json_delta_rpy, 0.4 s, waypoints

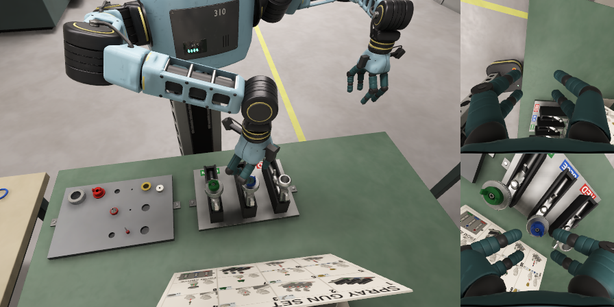R 498 -32 186, 0 0 -100, -42 91 0, 39, tips 19 -27 112, 19 28 112, -19 28 112, -19 -28 112. L 380 401 216, 9 -1 -100, 99 -9 9, 49, tips 19 33 131, 19 -33 131, -19 -33 131, -19 33 131. Base. Camera 830 -237 715, -59 26 -77, 40 92 1

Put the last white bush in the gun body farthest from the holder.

{"right": {"position": {"x": -0.2, "y": -0.5, "z": 8.4}, "rotation": {"roll": -0.1, "pitch": 0.2, "yaw": 0.1}, "thumb": {"thumb_x": 0.0, "thumb_y": -0.2, "thumb_z": -0.1}, "index": {"index_x": 0.0, "index_y": 0.3, "index_z": 0.1}, "middle": {"middle_x": 0.0, "middle_y": -0.3, "middle_z": -0.1}, "ring": {"ring_x": 0.0, "ring_y": 0.1, "ring_z": -0.1}}, "left": {"position": {"x": 0.0, "y": -0.4, "z": 0.2}, "thumb": {"thumb_x": 0.0, "thumb_y": 0.6, "thumb_z": 0.1}, "index": {"index_x": 0.0, "index_y": -1.0, "index_z": 0.1}, "middle": {"middle_x": 0.0, "middle_y": -0.8, "middle_z": 0.0}, "ring": {"ring_x": 0.0, "ring_y": 0.1, "ring_z": 0.0}}}
